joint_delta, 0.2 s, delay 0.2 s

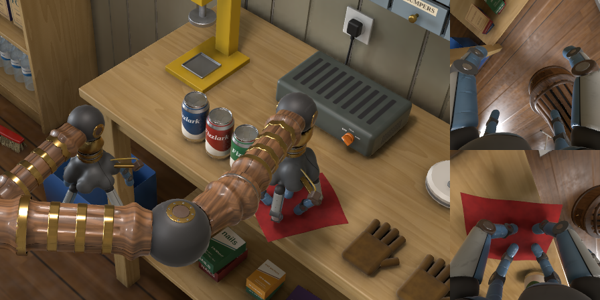R joints 51 83 -94 66 85 -83 -96, 800 -496 899, 0 0 -100, -37 93 0, 49, tips 0 -34 179, 34 1 179, 0 34 179, -35 -1 179. L joints -83 49 83 93 -49 -97 85, 580 -92 745, 0 0 -100, 0 -100 0, 195, tips 0 110 179, 110 0 179, 0 -110 179, -110 0 179. Torso joints 313. Camera -126 -1095 2199, 53 45 -72, 67 -74 4

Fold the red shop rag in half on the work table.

R522500495539495499348501t500500500i502500500m500501500r500502500 L500500499500499499500500
